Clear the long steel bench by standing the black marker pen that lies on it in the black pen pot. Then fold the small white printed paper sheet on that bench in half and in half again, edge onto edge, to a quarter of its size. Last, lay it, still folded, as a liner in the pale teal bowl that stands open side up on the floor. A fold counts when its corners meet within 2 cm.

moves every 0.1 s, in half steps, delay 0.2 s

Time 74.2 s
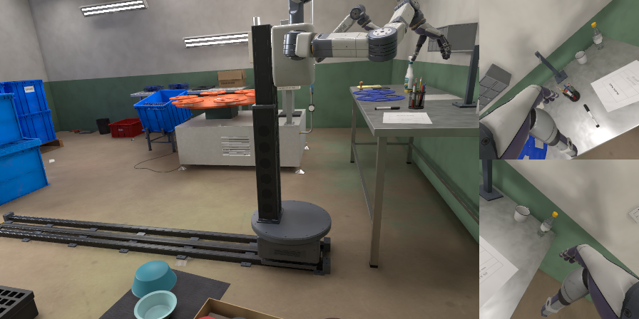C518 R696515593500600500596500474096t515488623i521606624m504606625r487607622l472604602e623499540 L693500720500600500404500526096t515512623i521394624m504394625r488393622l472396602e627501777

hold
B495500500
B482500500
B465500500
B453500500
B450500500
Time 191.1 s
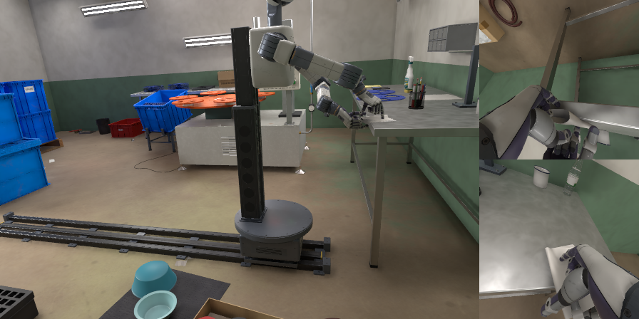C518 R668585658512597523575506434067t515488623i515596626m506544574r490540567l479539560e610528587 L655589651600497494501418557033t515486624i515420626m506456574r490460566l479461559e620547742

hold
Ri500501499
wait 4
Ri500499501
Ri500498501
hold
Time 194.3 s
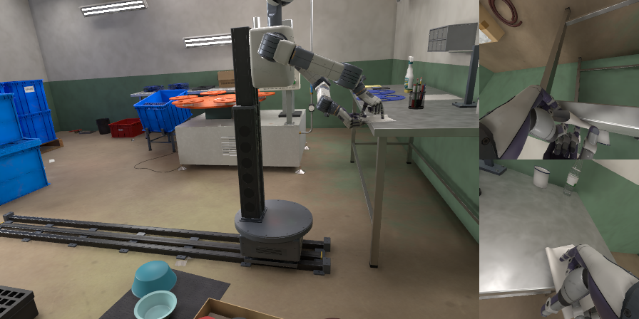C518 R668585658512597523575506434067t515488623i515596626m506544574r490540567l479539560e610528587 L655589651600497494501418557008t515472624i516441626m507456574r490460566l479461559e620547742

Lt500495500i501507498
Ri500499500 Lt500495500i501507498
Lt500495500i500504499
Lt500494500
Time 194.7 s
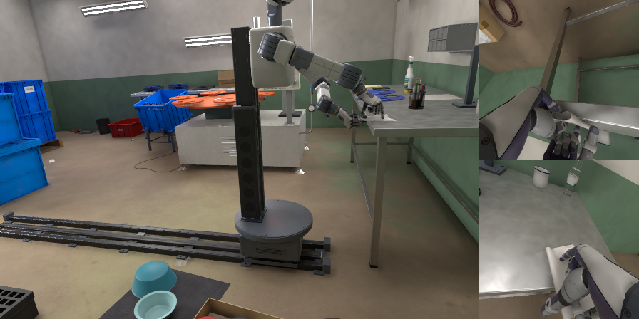C518 R668585658512597523575506434067t515488623i515596626m506544574r490540567l479539560e610528587 L655589651600497494501418557000t515467625i517449625m507456574r490460566l479461559e620547742

Lt500493499
Lt500492499
Lt501495498
Ri500498501 Lt501490497i501508497m500500499r500500499l500500499
Lt502485495i503513495m500500497r500500497l500500497
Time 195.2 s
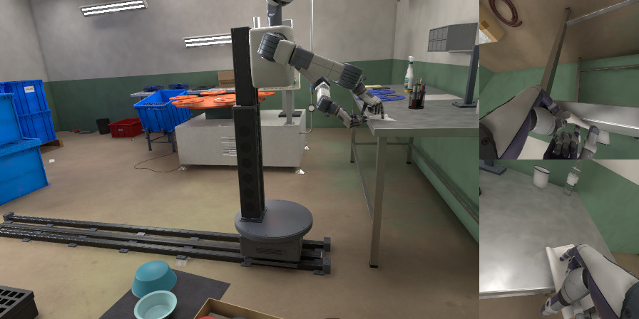C518 R668585658512597523575506434068t515488623i516597626m506544574r490540567l479539560e610528587 L655589651600497494501418557000t514464625i517449625m507456574r490460566l479461559e620547742

Lt502483494i503515494
Lm500500497r500500497
Ri500499500 Lm500500497r500500497l501499498
Ri500500499 Lm500500497l501499498
Ri500501499 Lm500500497r500500497l501499498
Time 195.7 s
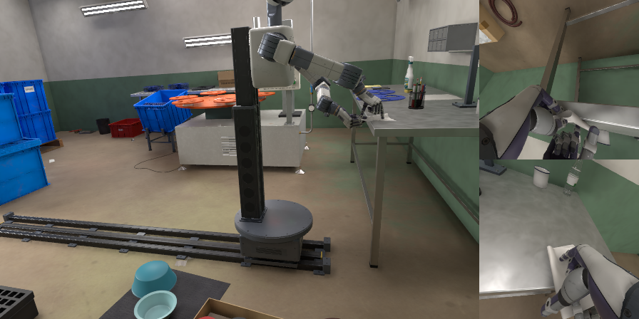C518 R668585658512597523575506434067t515488623i516596626m506544574r490540567l479539560e610528587 L655589651600497494501418557000t516463625i521450625m507456571r490460563l479461556e620547742

Ri499501499 Lm500500497r500500497l500500498
Lm500500497l500500498
Ri499500500 Lm500500497r500499497l500500498
Ri499499501 Lm500500497l500499498
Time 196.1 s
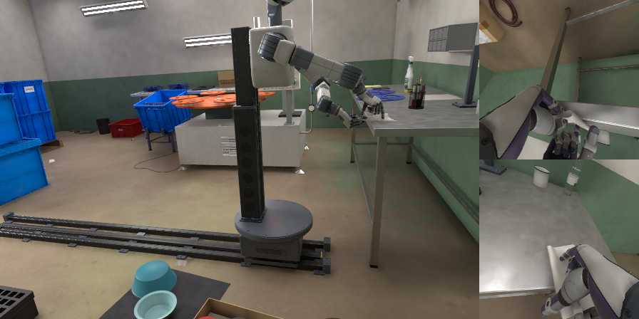C518 R668585658512597523575506434068t515488623i516597625m506544574r490540567l479539560e610528587 L655589651600497494501418557000t516464625i522450625m507456567r490460560l479459554e620547742

Ri500498501 Lm500499498
Ri500497501 Lm500499498r500499499
hold
Lr499499499
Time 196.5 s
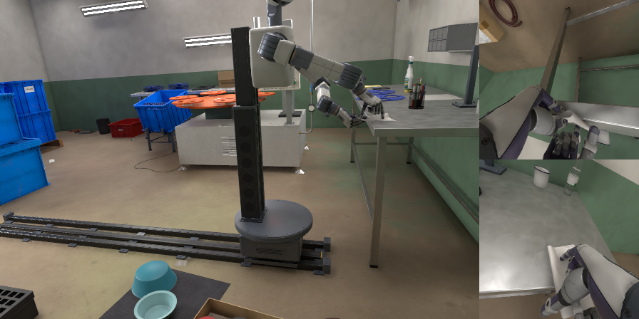C518 R668585658512597523575506434068t515488623i516597626m506544574r490540567l479539560e610528587 L655589651600497494501418557000t516464625i522450625m507455563r490459557l478459551e620547742

Ri499498500 Lr499499499
Lr499498499
Ri499499500
hold
hold
Ri500498500
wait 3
Ri500497501
hold
Ri499496501
Ri499495501
hold
hold
L500502500504500500500
L500502500510500499500
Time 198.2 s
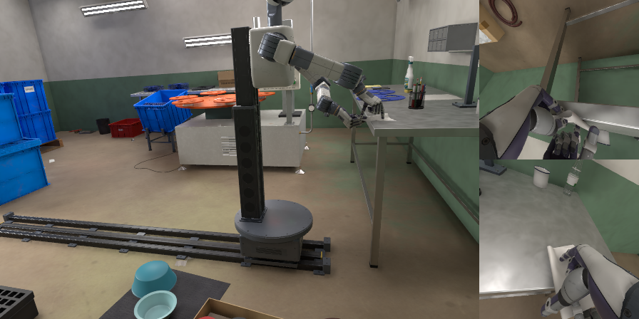C518 R668585658512597523575506434067t515488623i515596626m506544574r490540567l479539560e610528587 L655589651600497494501418557000t516464625i522451625m507455563r489457556l478458551e620547742

L502500500520500499500
L502500500528500499500
Ri500497501 L500500500532500500500e519494471
L502500500534500500500
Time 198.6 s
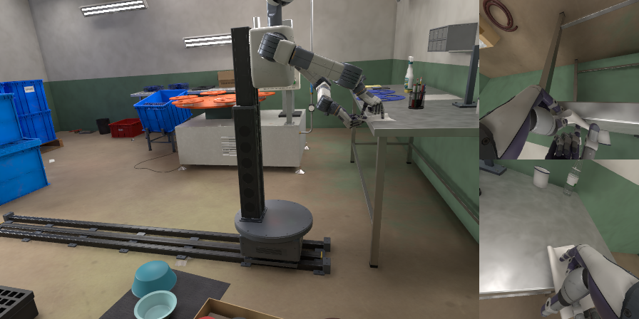C518 R668585658512597523575506434067t515488623i515596626m506544574r490540567l479539560e610528587 L655589651600497493501413550000t516464625i522450625m507455563r489457556l478458551e621547740

L502500500536500500500
L502500500536500500500
Ri500498500 L500500500536500500500
Ri499499500 L500502500534498500500
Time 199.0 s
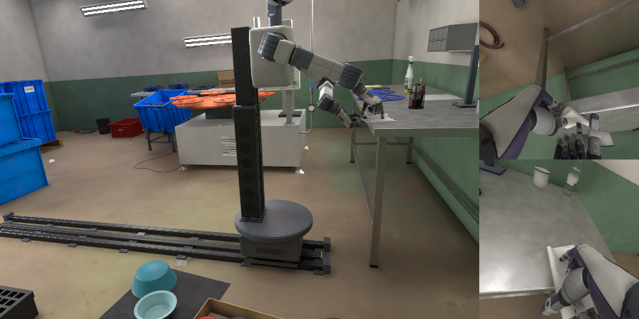C518 R668585658512597523575506434067t515488623i516596626m506544574r490540567l479539560e610528587 L655589651600498492501404528000t516463625i522450625m507455563r489457556l478458551e624546735

Ri499500500 L502502500530498500500
Ri499500500 L502500498522500499500
L502500500512500501500
Ri500501499
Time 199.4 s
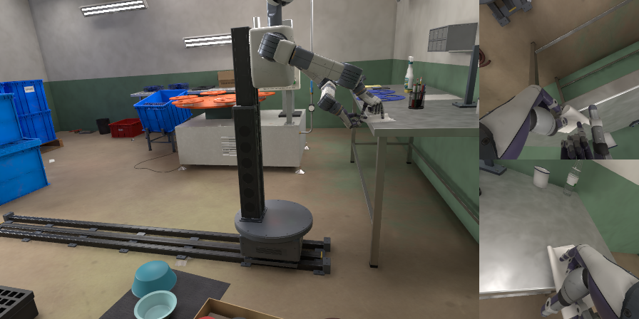C518 R668585658512597523575506434068t515488623i515597626m506544574r490540567l479539560e610528587 L655589651600499493500400507000t516463625i522450625m507455563r489457556l478458551e627546728

hold
L500500498500500500500
Ri499500500
hold
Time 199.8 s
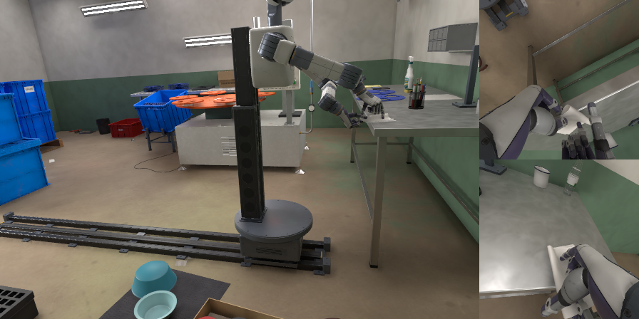C518 R668585658512597523575506434068t515488623i516598625m506544574r490540567l479539560e610528587 L655589651600500493500400503000t516463625i522450625m507455563r489457556l478458551e627546727

Ri499499501
Ri500498501
hold
hold
hold
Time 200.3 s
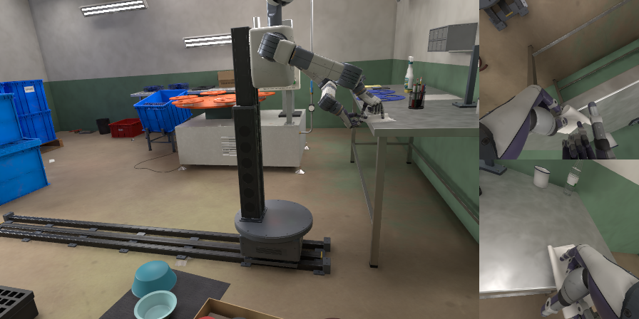C518 R668585658512597523575506434068t515488623i515597626m506544574r490540567l479539560e610528587 L655589650600500493500400503000t516463625i522450625m507455563r489457556l478458551e627546727

Ri499500500
hold
Ri500501499
Ri500501499
Ri500502499
Ri499501500
hold
Ri499500500
Ri500499500
hold
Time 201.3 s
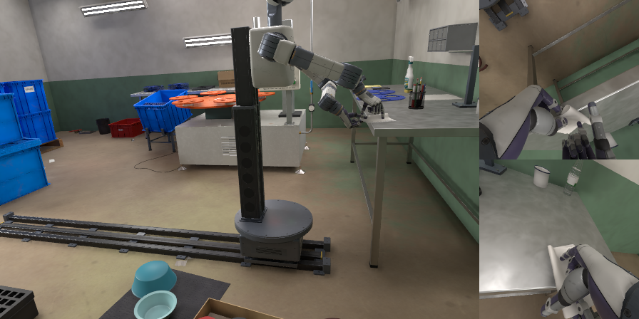C518 R668585658512597523575506434068t515488623i515598625m506544574r490540567l479539560e610528587 L655589650600500493500400503000t516463625i522450625m507455563r489457556l478458551e627546727

hold
hold
Ri500498501
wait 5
Ri499499500
Ri499500500
hold
hold
Ri500501499
hold
Ri500502499
hold
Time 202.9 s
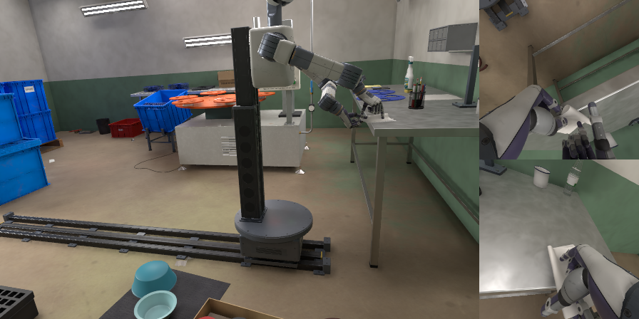C518 R668585658512597523575506434068t515488623i515597626m506544574r490540567l479539560e610528587 L655589650600500493500400503000t516463625i522450625m507455563r489457556l478458551e627546727

Ri499500500
hold
Ri500499501
Ri500498501
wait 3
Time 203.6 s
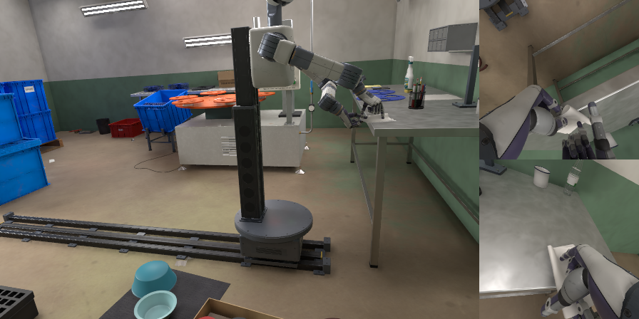C518 R668585658512597523575506434068t515488623i515597626m506544574r490540567l479539560e610528587 L655589650600500493500400503000t516463625i522450625m507455563r489457556l478458551e627546727

hold
hold
Ri499500500
hold
hold
Ri500501499
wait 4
Ri500499501
Ri500498501
Ri500497501
R500496500
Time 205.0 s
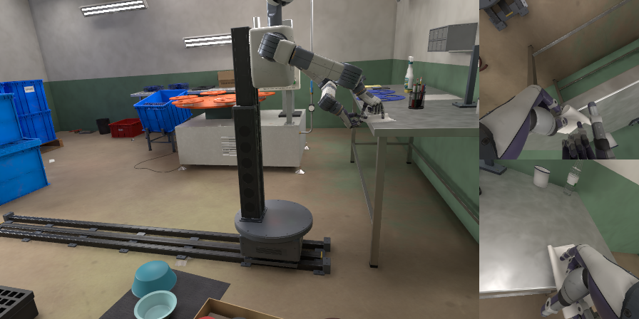C518 R668585658512597523575506434068t515488623i516598625m506544574r490540567l479539560e610528587 L655589650600500493500400503000t516463625i522450625m507455563r489457556l478458551e627546727

R500484500i499497501
R498462500502498500500
R496442496502494498500i500502500e509470478
R491430490504484498500i500508498e506462458 L500500500
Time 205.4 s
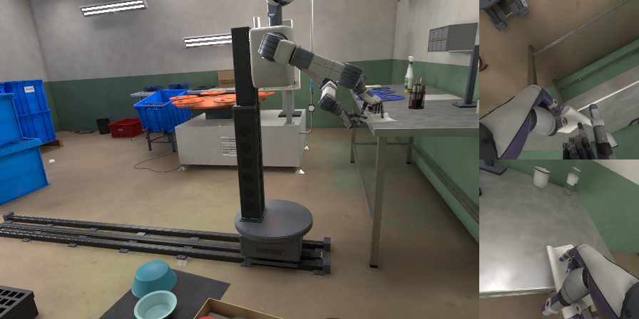C518 R668584658511597523575507434067t515488623i515596626m506544574r490540567l479539560e610527587 L655589650600500493500400503000t516463625i522450625m507455563r489457556l478458551e627546727

R485430481506472498500i501510497
R481434477510464501500i500507498 Lt501484495
R477440473512460501500
R479452471512460499500
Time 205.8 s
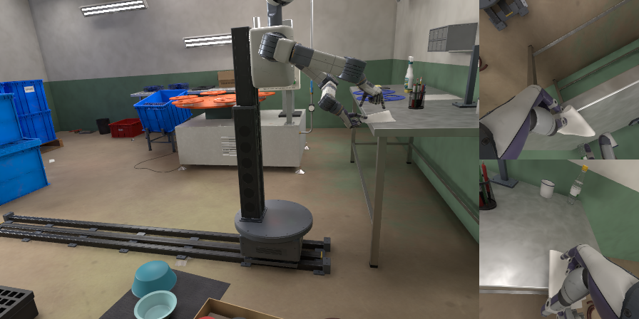C518 R666571656510596527583507445071t515488623i515603624m506544574r490540567l479539560e611521580 L655589651600500493500400503000t516463625i522450625m507455563r489457556l478458551e627546727

R480470469512460499500
R482486467512460499500e466488426
R484496467512460501500
R484500465512460501500
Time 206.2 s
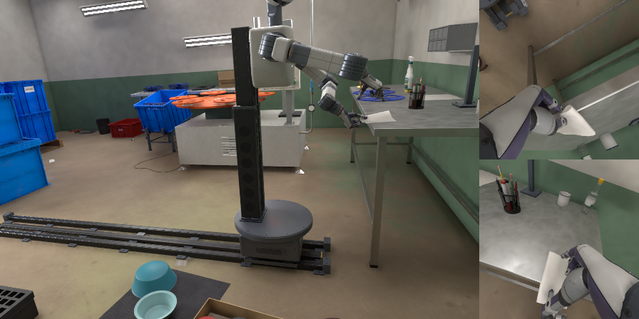C518 R661562650501593536595510470072t515488623i515605624m506544574r490540567l479539560e606517564 L655589650600500493500400503000t516463625i522450626m507455563r489457556l478458551e627546727

R484502467512460501500
R484502465512460499500
R484502465512460499500
R484504465512460499500
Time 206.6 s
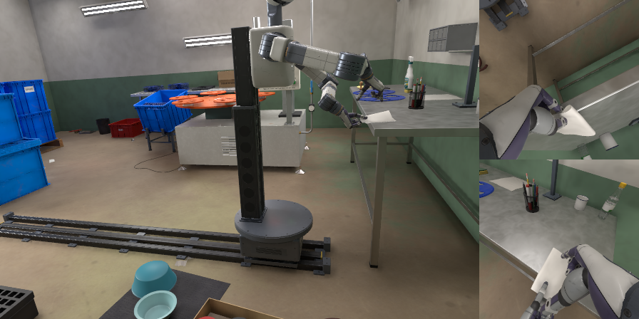C518 R657562644491590542599511497072t515488623i515605624m506544574r490540567l479539560e599516552 L655589650600500493500400503000t516463625i522450626m507455563r489457556l478458551e627546727

R484504467512460501500
R486516469512460499500
R489530471512460499500
R491552474512462499500
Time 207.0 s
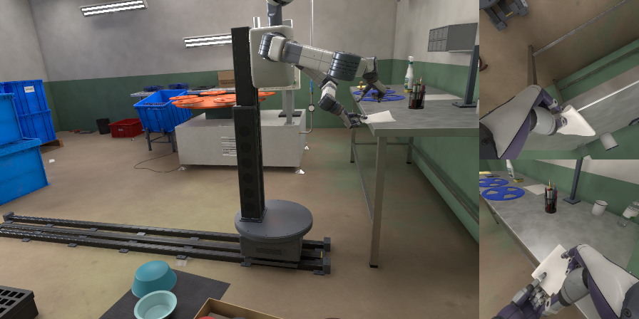C518 R654562638479587545596510525072t515488623i515605624m506544574r490540567l479539560e592515543 L655589650600500493500400503000t516463625i522450626m507455563r489457556l478458551e627546727

R493564478512462499500
R493570484510468501500e491544512
R497570490506478500500e495540516
R498562494
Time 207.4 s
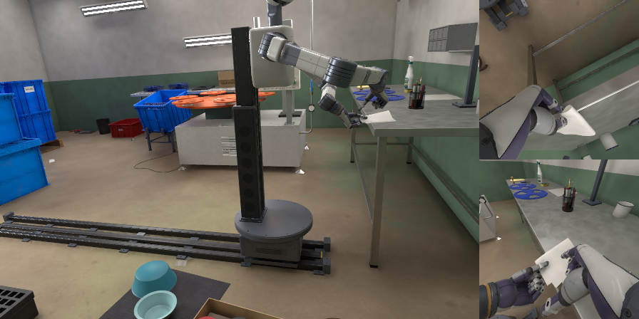C518 R652572633468583546587506549072t515488623i515605624m506544574r490540567l479539560e588520541 L655589650600500493500400503000t516463625i522450626m507455563r489457556l478458551e627546727

R498554498
R498538500
R498526500
R500514500500500498500
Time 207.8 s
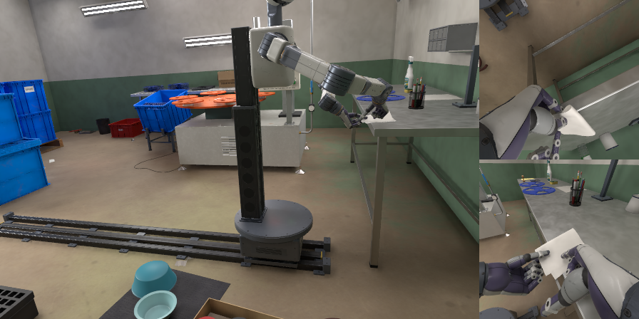C518 R651584632465582545584506555072t515488623i515605624m506544574r490540567l479539560e587527544 L655589650600500493500400503000t516463625i522450626m507455563r489457556l478458551e627546727

hold
R500504500
hold
hold
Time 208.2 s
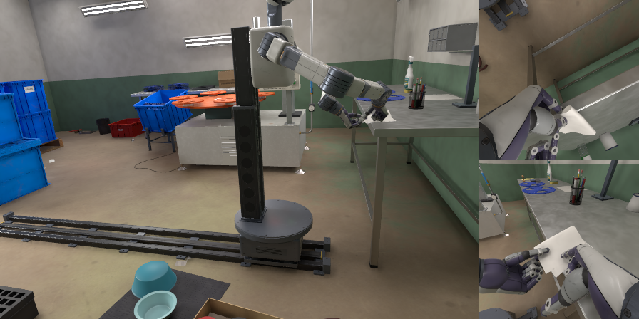C518 R651586632466583545584504555072t515488623i516605624m506544574r490540567l479539560e586529544 L655589650600500493500400503000t516463625i522450626m507455563r489457556l478458551e627546727

Ri499500500 Lt501485495i498514494
Lt500489496i497509496m500500503r500501502l500500501
Lt499496498i494499499m500502507r500502507l500501503
Ri499500500 Lt499501499i493493500m500501507r500501506l501502507
Ri499500500 Li497493500m500500506r500501504l500501504
Lt502502500i498493500m500500506r500500502
Li500497500m500500502r500500502l500500502
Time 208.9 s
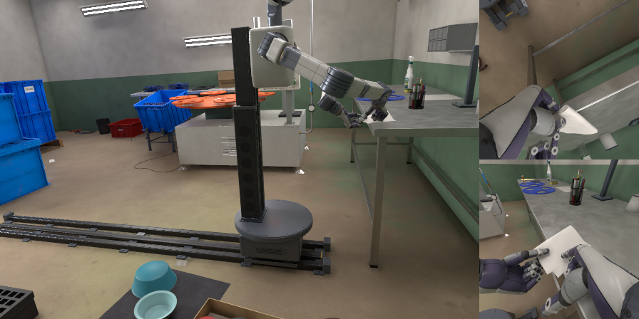C518 R651586632466583545584504555072t515488623i515606624m506544574r490540567l479539560e586529544 L655589651600500493500400503000t514462624i517448625m507457569r490459561l478460554e627546727

Lm500500503
Ri499499500 Lr500500502
Lt500496499i500504499r500501502l501501501
Lt500491497i501508497m500500498r500501499l501500499
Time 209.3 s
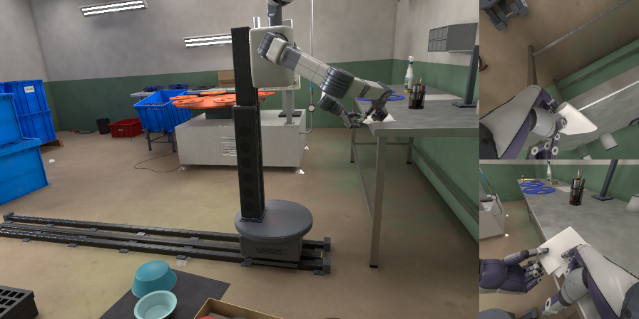C518 R651586632466583545584504555072t515488623i515607623m506544574r490540567l479539560e586529544 L655589650600500493500400503000t515464624i516442625m507456573r490459564l478460558e627546727

Lt501488496i502512496m500500497r500500497l501500497
Ri499498501 Lm500500497
R500502498 Lm500500497r500500497
R502502496 Lm500500497r500500497l501499498
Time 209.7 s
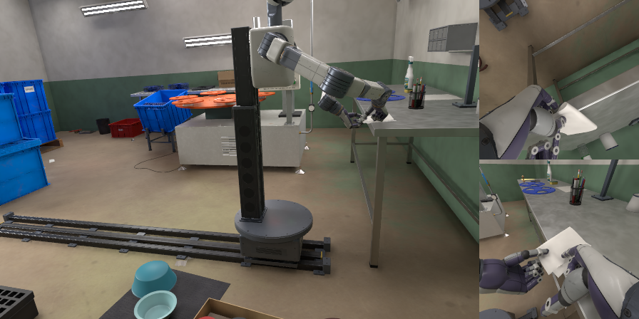C518 R651586632466583545584504555073t515488623i515607623m506544574r490540567l479539560e586529544 L655589650600500493500400503000t516460623i517446624m507456572r490459563l479461557e627546727

R504502494 Li501507497m500500497l501499498
R506502490i499498501 Lt500493498i501506498m500500497r500499497l500499498
R507502488 Lt500494498i501505498m500500497r500499497l500500498
R509502486 Lm500500497l500500498
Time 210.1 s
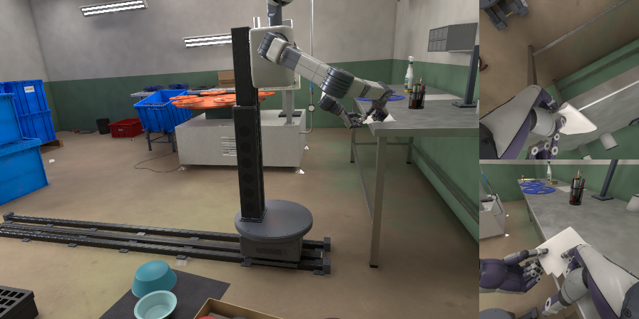C518 R652586631466583545583504555072t515488623i516606624m506544574r490540567l479539560e586529545 L655589650600500493500400503000t516460623i517446624m507456568r490459560l479460554e627546727

R509502486 Lt500495499m500500497r500499498l500499498
R511502487i498501499 Lt500496499i500504499
R509502488i497502499 Li500503499m500499499r500499499
Lt500497499r500499500
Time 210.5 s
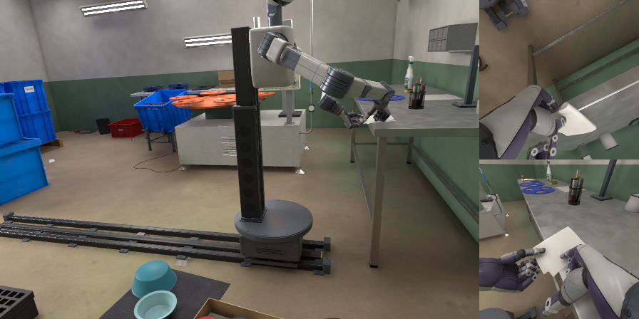C518 R653586629466583545583504555071t515488623i516603625m506544574r490540567l479539560e586529545 L655589650600500493500400503000t516460623i517446624m507456565r490458557l478459552e627546727

R502502494i497503498 Lt500498500i500502500m500500501r500500501l501501501
Ri497503499 Lt500499500i500501500m500501503r500501502l501501502
Lt500500501m500501504r500501503l501501503
Li500501500m500500504r500501503l500501503
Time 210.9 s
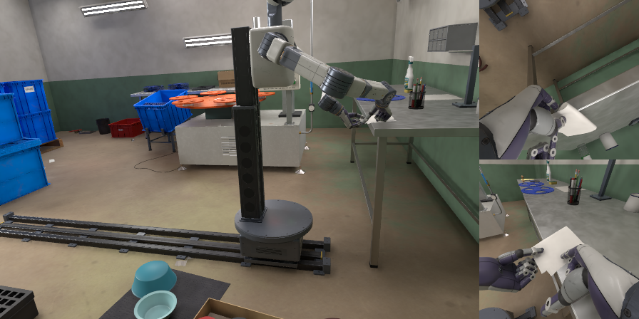C518 R654586628466582545583504555071t515488623i515604624m506544574r490540567l479539560e586530545 L655589650600500493500400503000t515460624i516445625m507456564r490458557l479459552e627546727

Ri498502499 Lm499500503r500501503l500501503
Lm499500503r500501503
Ri499500500 Ll500500502
Ri499499500 Lm500500502r500500502
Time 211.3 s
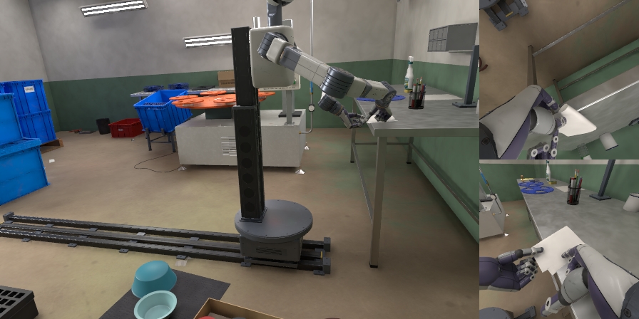C518 R654586628466583545583504555073t515488623i514608623m506544574r490540567l479539560e586529545 L655589650600500493500400503000t515461625i516445625m506456570r490459562l479461556e627546727

Lt500500499i500499500
Ri499498500 Lt500506500i499493500m500500502r500500502l500500502
R500504500 Lt500513500i499488500m500500502r500500502
Ri500498501 Lt500514500i499487500m500500502r500500502
R500502500i500498501 Lm500500502l501500501
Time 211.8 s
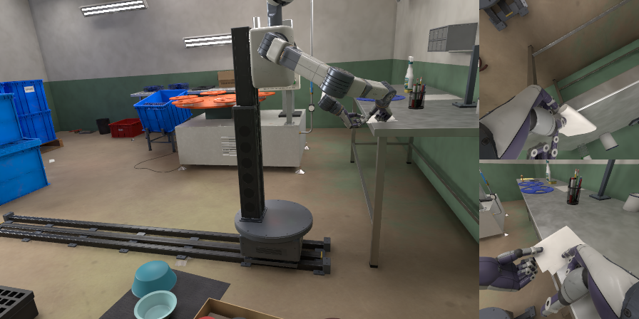C518 R654586628466583545584504555073t515488623i514607623m506544574r490540567l479539560e586529545 L655589650600500493500400503000t515463624i516442625m506456572r490459564l478460558e627546727

Lt500504500m500500501
Ri500497500
Ri500496501
Ri500496501
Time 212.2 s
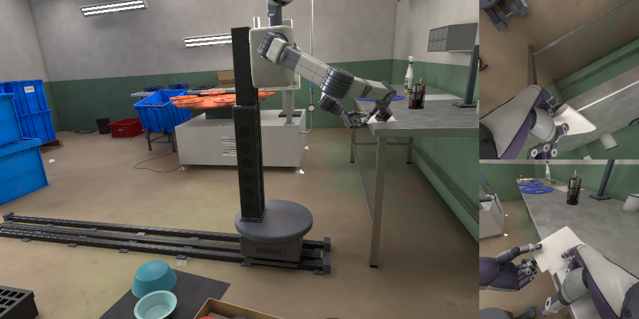C518 R654586628466583545584504555072t515488623i515606623m506544574r490540567l479539560e586529545 L655589650600500493500400503016t515475624i515431625m506456574r490459566l479460559e627546727

R500504500i499495502
R500506500i499494502
Ri499493502
Ri499493502 L498500498
Ri499492502 L496502494500502500500
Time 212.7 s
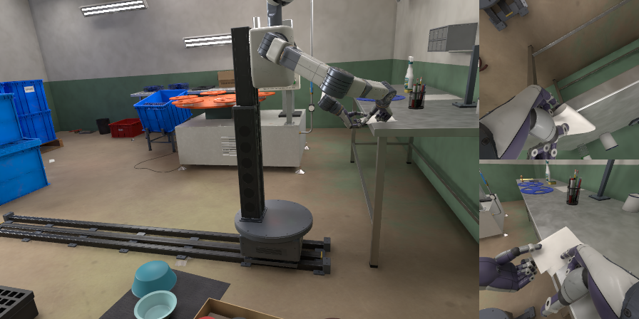C518 R654586628467583545584504555071t515488623i516603624m506544574r490540567l479539560e586530545 L655589650600500493500400503016t515475624i515431625m506456574r490459566l479460559e627546727

L491502486500506500500
L485502479500510500500
Ri498495501 L483502473500512500500
L486502469500510500500
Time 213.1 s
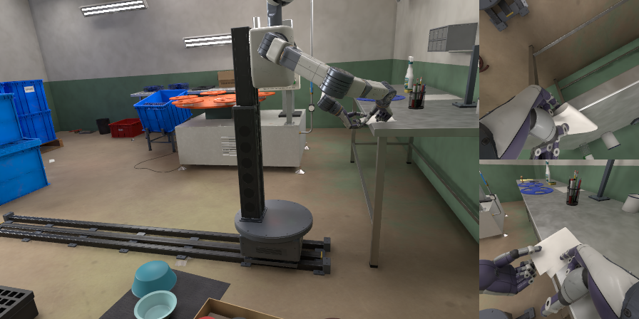C518 R655586628467583546584503555069t515488623i516600626m506544574r490540567l479539560e586530545 L653589649600500490500400503016t515475624i515431625m506456574r490459566l479460559e627546726

L488502467500510500500
L490502467500508500500
Ri498496500 L493502472502506500500
L497502478500504500500
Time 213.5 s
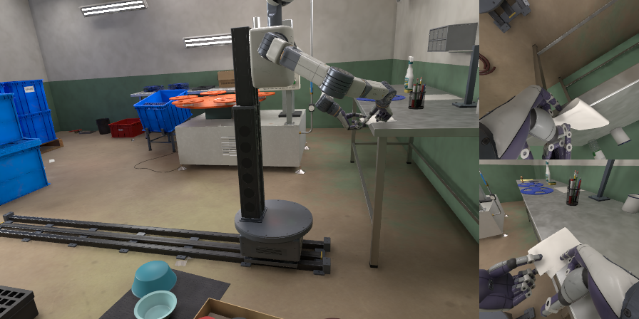C518 R655586628467583546584503555069t515488623i516600626m506544574r490540567l479539560e586530545 L650589643599500483500400503016t515475624i515431625m506456574r490459566l479460559e627547723

L499500488
L498500494500502500500
Ri497495501
hold
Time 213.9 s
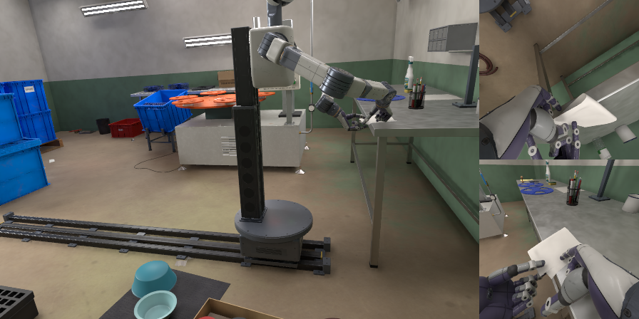C518 R655586628467583546584503555069t515488623i516600625m506544574r490540567l479539560e586530545 L650590639598500481500400503016t515475624i515431625m506456574r490459566l479460559e627548720

Ri498494501
Ri498493501
hold
Ri498493501
Ri498493501
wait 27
Lt500494500i500504500
L496502498
L494502494t500494500i500505500
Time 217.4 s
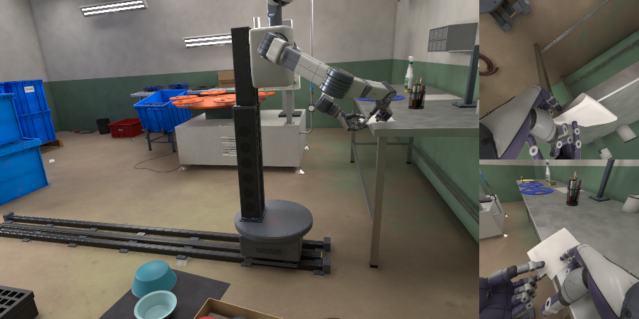C518 R655586628467583546584503555068t515488623i515598625m506544574r490540567l479539560e586530545 L649590639598500480500400503016t515475624i515431625m506456574r490459566l479460559e627548719

L490502492t500495500i500505500
Lt500495500i500505500
L496500498t500496500i500505500
Lt500495500i500505500
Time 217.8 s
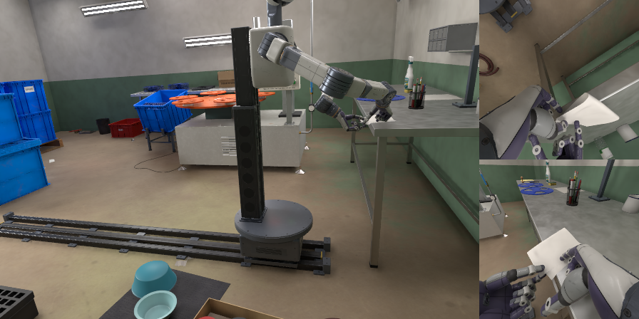C518 R655586628467583546584503555068t515488623i515598625m506544574r490540567l479539560e586530545 L648590637598500480500400503006t515468625i515437625m506456574r490459566l479460559e627549718

Lt500495500i501505500
Lt500495500i501505500
Lt500495500i501505500
Lt500495500i500505500
